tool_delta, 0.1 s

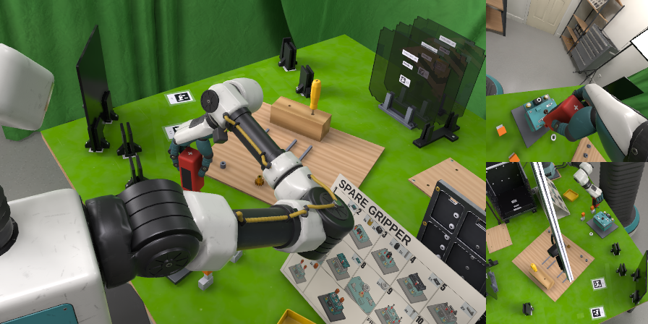R -90 795 895, 0 100 0, -98 0 21, 34, tips 28 23 124, 19 74 126, 4 70 125, -12 63 121, -28 67 109. Base. Camera 1088, 2 66 75, 100 -3 0

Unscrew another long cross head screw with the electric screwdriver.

R500500499500500500489t488504502i502500500m499496501r500501500l500500500 B500500500
